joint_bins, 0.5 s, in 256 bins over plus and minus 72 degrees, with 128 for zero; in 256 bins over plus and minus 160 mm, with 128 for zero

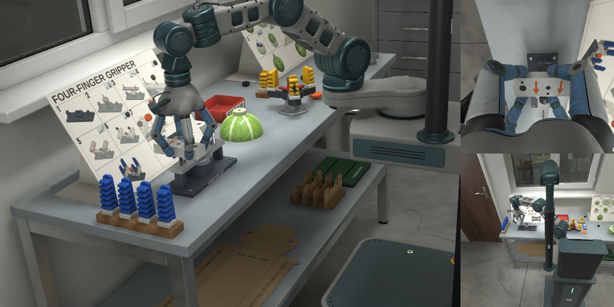R joints -27 -36 42 60 5 78 105, 440 506 115, 1 -1 -100, 68 -73 2, 56, tips 0 -37 156, 38 0 157, 0 39 157, -39 0 157. Torso joints 459. Base. Camera -386 1677 706, 47 -79 -40, -87 -48 -9

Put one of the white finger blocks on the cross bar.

133 122 132 132 126 120 130 66 128 127 129 128 128 128 128 128 127 128 128 127 128 128 128 128
